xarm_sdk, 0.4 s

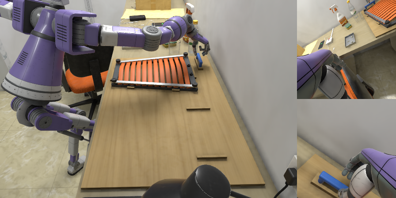R 667 -492 857, 0 0 -100, 63 -78 0, 30, tips 15 25 125, 24 70 125, 7 70 126, -10 40 66. L 297 362 984, 0 1 -100, -83 56 0, 96, tips 15 12 123, 21 -106 124, 4 -106 125, -13 -107 122. Base. Camera -497 -1041 1479, 61 51 -61, 62 -79 -3
right.set_servo_cartesian([667.2, -491.6, 857.3, 179.8, 0.1, 38.9])
right.set_gripper_position(268)
right.move_thumb(14.7, 24.5, 124.6)
right.move_index(24.1, 69.7, 125.5)
right.move_middle(6.7, 69.8, 125.8)
right.move_ring(-9.8, 40.0, 65.9)
left.set_servo_cartesian([297.0, 361.6, 984.4, 179.7, 0.3, -124.2])
left.set_gripper_position(850)
left.move_thumb(15.1, 12.0, 123.1)
left.move_index(21.1, -105.7, 124.2)
left.move_middle(4.0, -106.2, 125.3)
left.move_ring(-12.5, -106.9, 121.6)
base.move(0.0, 0.0, 0.0)

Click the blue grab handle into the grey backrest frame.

right.set_servo_cartesian([666.5, -493.3, 845.5, 180.3, -0.4, 38.5])
right.set_gripper_position(267)
right.move_thumb(14.8, 24.6, 124.6)
base.move(0.2, 0.0, 0.0)
